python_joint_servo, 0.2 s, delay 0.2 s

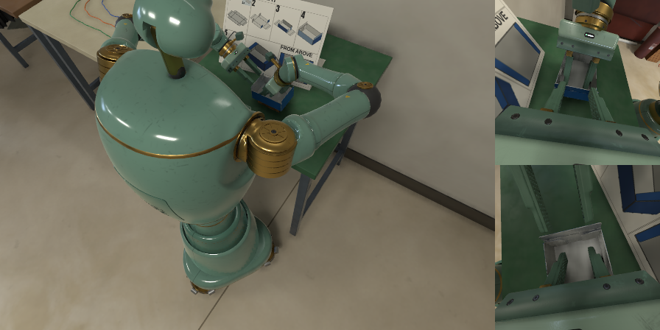R joints 85 24 -104 95 -100 47 -36, 452 32 46, 0 57 -82, 100 0 0, 40. L joints 72 50 -87 101 136 -46 124, 452 81 95, 0 -84 -54, -100 0 0, 44. Torso joints 351. Base. Camera -255 -436 942, 38 33 -86, 57 -82 -6
right.servo_j([1.489, 0.413, -1.814, 1.652, -1.749, 0.812, -0.633])
right.gripper.move(0.040)
left.servo_j([1.249, 0.874, -1.523, 1.767, 2.380, -0.796, 2.162])
left.gripper.move(0.044)
torso.move(0.351)
base.move(0.000, 0.000, 0.000)

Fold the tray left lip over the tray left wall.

right.servo_j([1.478, 0.402, -1.825, 1.635, -1.758, 0.808, -0.632])
left.servo_j([1.273, 0.847, -1.544, 1.770, 2.340, -0.777, 2.208])
